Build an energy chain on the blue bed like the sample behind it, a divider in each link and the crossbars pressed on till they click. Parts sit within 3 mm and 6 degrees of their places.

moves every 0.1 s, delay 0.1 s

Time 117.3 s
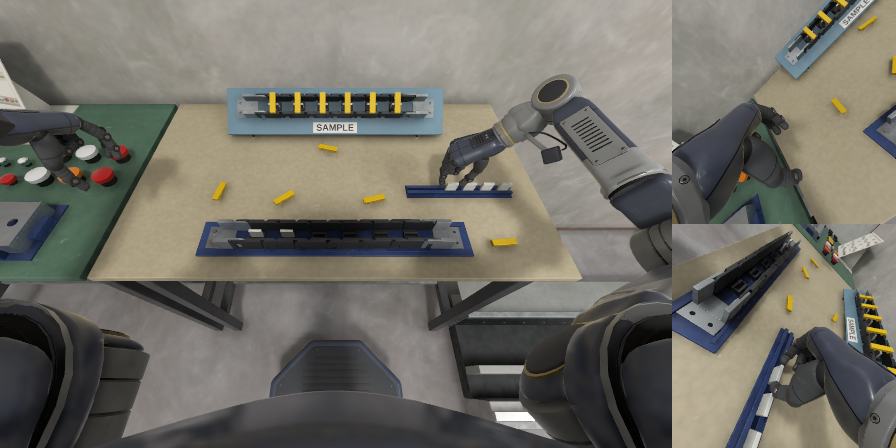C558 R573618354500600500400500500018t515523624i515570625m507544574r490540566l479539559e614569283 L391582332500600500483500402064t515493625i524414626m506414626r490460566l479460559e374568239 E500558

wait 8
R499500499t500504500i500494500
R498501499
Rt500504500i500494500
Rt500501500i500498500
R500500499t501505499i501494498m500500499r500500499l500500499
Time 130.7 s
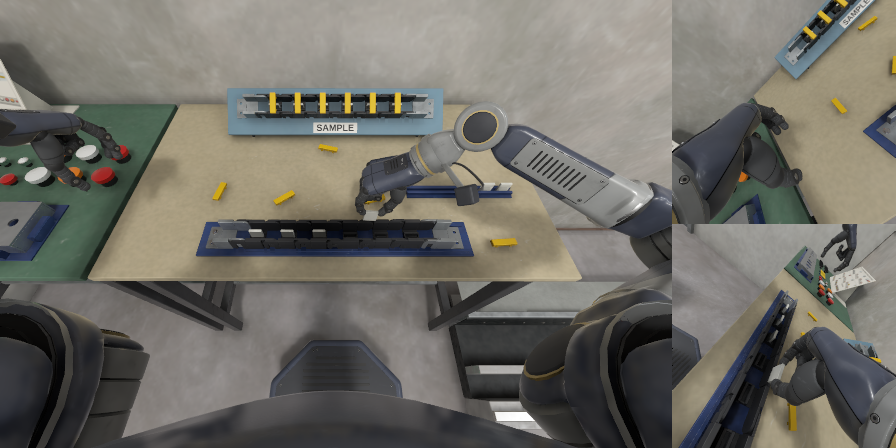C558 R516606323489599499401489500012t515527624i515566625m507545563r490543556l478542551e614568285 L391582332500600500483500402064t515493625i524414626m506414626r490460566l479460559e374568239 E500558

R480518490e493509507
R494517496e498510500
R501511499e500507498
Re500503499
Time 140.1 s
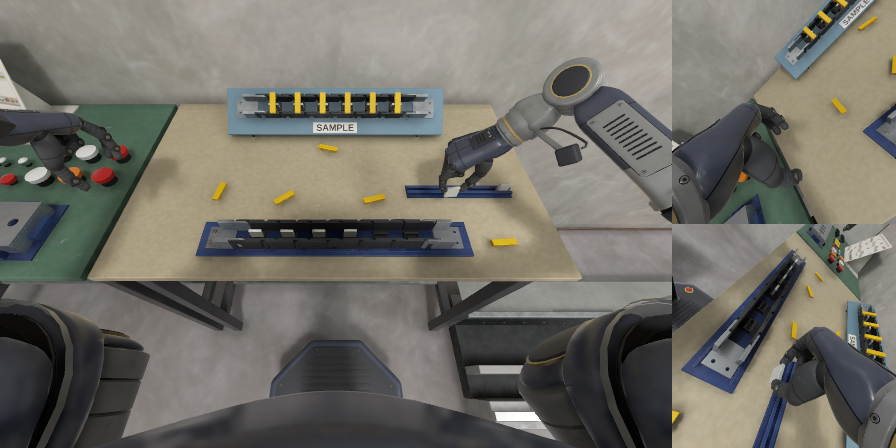C558 R559605336506600499400506500012t515527624i515565625m507544563r490541557l478541552e620561275 L391582332500600500483500402064t515493625i524414626m506414626r490460566l479460559e374568239 E500558

R449500474500500498500e494496513
R449500473500500498500e491493518
R451502474500500498500r500502499e489493521
R458509478e487497521
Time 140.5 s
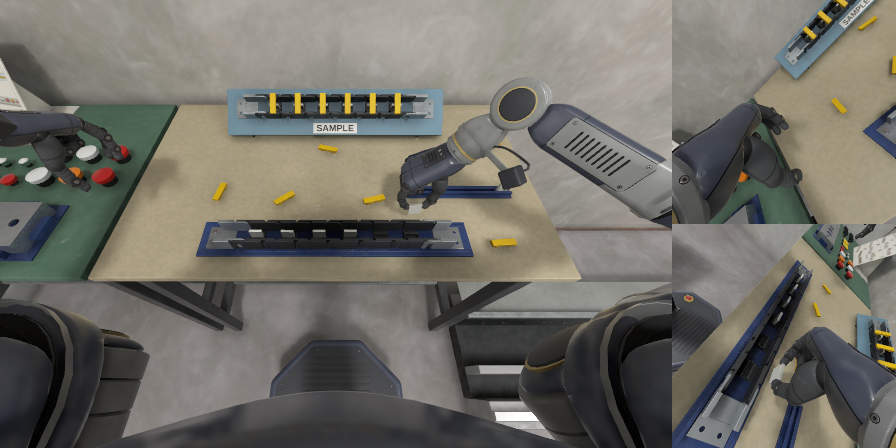C558 R539605327510599499401510500013t515527624i515565625m507545563r490541556l478541551e618559280 L391582332500600500483500402064t515493625i524414626m506414626r490460566l479460559e374568239 E500558

R468515483500500500500
R483518490500500500500
R496517496
R501510499
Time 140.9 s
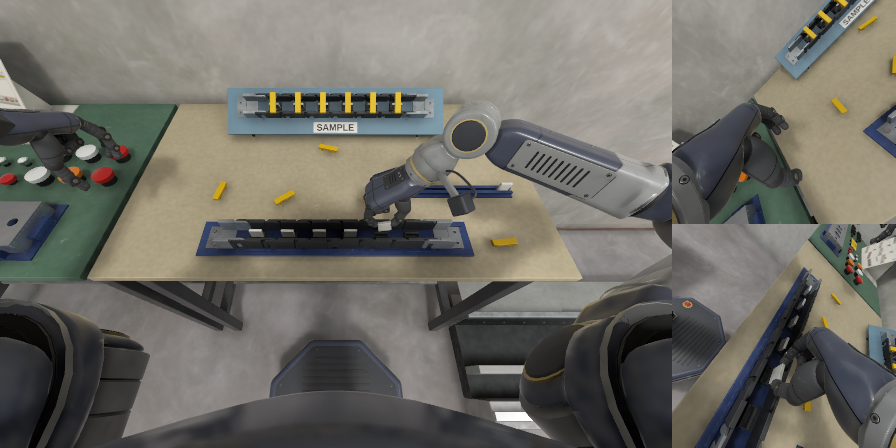C558 R525611319512599499401512500013t515527624i515565625m507545563r490543556l478541551e614558288 L391582332500600500483500402064t515493625i524414626m506414626r490460566l479460559e374568239 E500558

hold
hold
hold
hold
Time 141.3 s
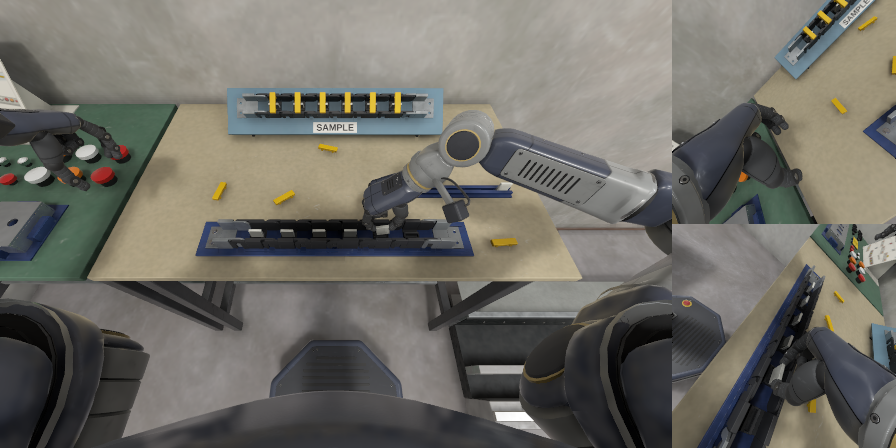C558 R525614319512599499401512500013t515527624i515565625m507545563r490543556l478541551e613560287 L391582332500600500483500402064t515493625i524414626m506414626r490460566l479460559e374568239 E500558

hold
hold
hold
R501500499
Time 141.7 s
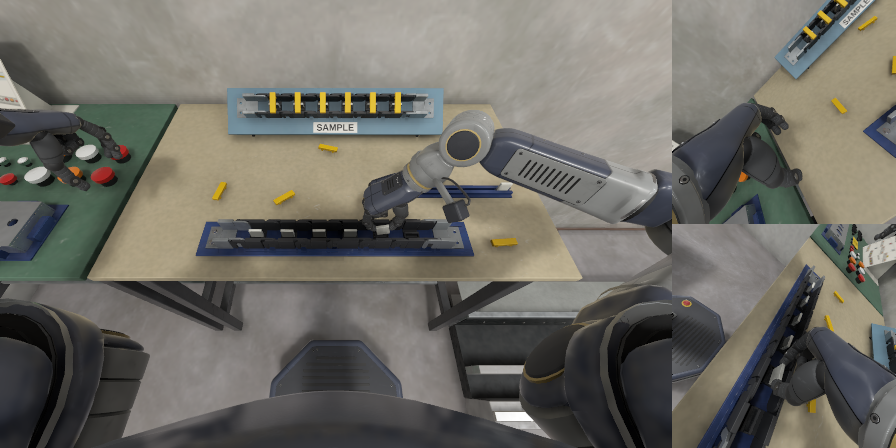C558 R525614319512599499401512500013t515527624i515565625m507545563r490543556l478541551e613560287 L391582332500600500483500402064t515493625i524414626m506414626r490460566l479460559e374568239 E500558

hold
hold
R501499499
R502499499499500504500
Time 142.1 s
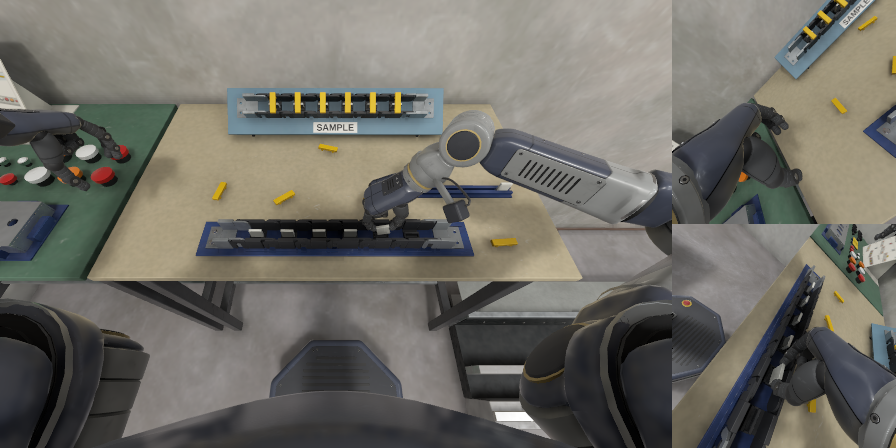C558 R525614319512599499401512500013t515527624i515566625m507545563r490543556l478541551e614560287 L391582332500600500483500402064t515493625i524414626m506414626r490460566l479460559e374568239 E500558

R503500500497500511500
R503501500497501511500
R502503500498501506500
R500504499
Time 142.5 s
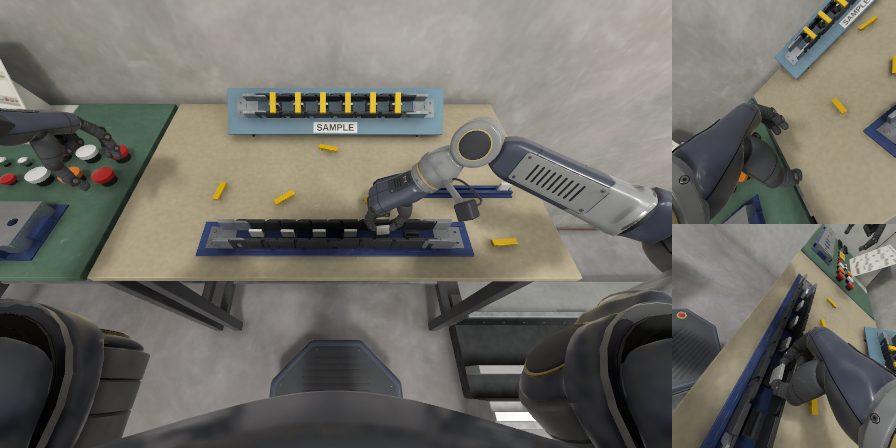C558 R525614320500600496400500501013t515527624i515566625m507545563r490543556l478541551e616568282 L391582332500600500483500402064t515493625i524414626m506414626r490460566l479460559e374568239 E500558

R500504499e500499500
R500503499
R499501499
R499501499500500502500
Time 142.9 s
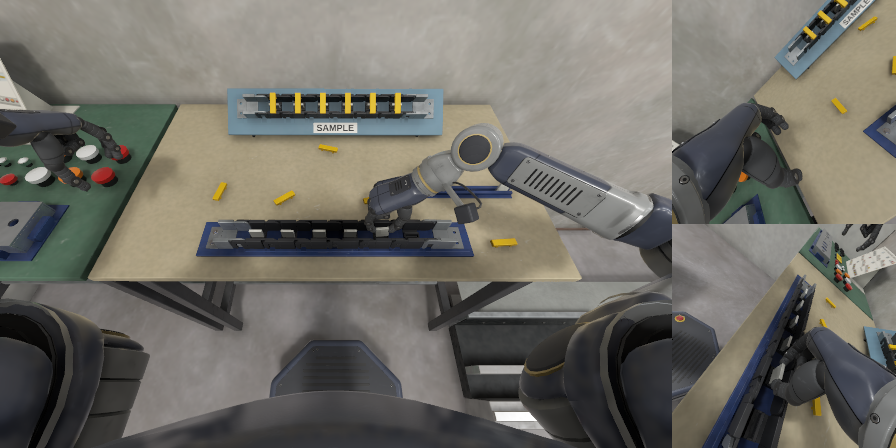C558 R525616320499600495400499501013t515527624i515566625m507545563r490543556l478541551e616568282 L391582332500600500483500402064t515493625i524414626m506414626r490460566l479460559e374568239 E500558

R502502499501500506500
R505503499501500508500
R505503499500500508500
R504502500500500505500
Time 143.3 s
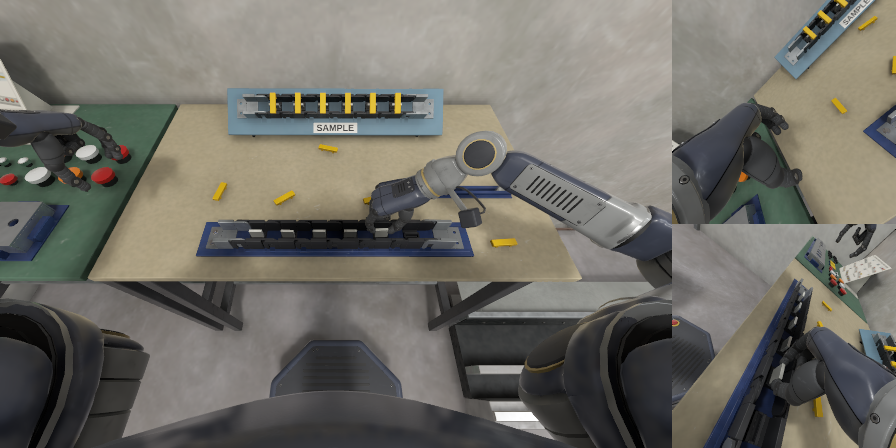C558 R525617319492600496400492501013t515527624i515566625m507545563r490543556l478541551e617573278 L391582332500600500483500402064t515493625i524414626m506414626r490460566l479460559e374568239 E500558

R502501499500500502500
hold
R500500499
hold
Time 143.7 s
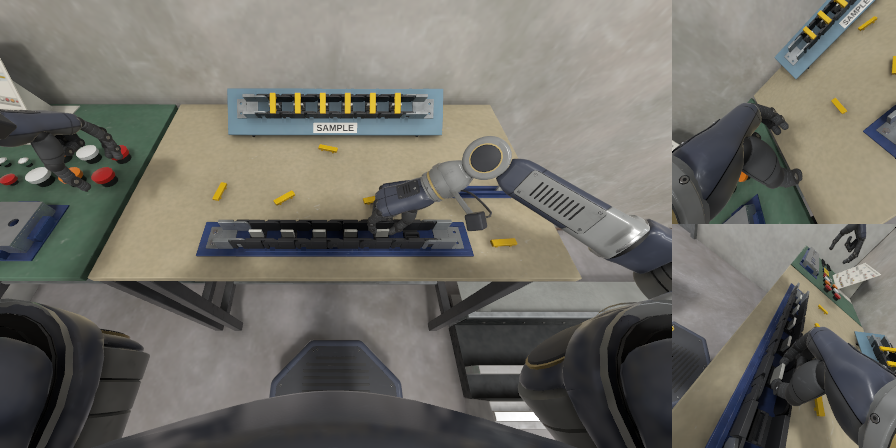C558 R526618320487599496401487501013t515527624i515566625m507545563r490543556l478541551e617576275 L391582332500600500483500402064t515493625i524414626m506414626r490460566l479460559e374568239 E500558

Rt500506499i501495499
R501501499t500501500i500499500
Rt500499500i500501500
Rt500498500i500502500
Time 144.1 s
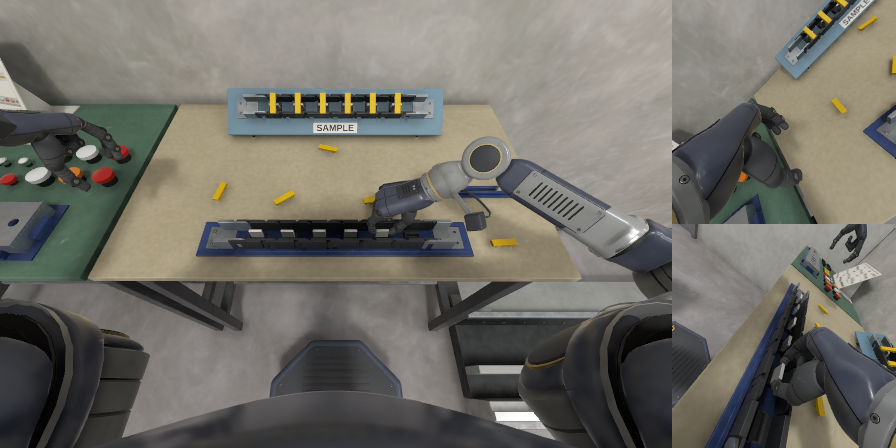C558 R526618320487599496401487501014t514526624i515567625m507545563r490543556l478541551e617576275 L391582332500600500483500402064t515493625i524414626m506414626r490460566l479460559e374568239 E500558

hold
Ri500501500
Ri500501500m500499502r500499502l500499501
R500495499t500499500i500501500m500499506r500498504l500499503
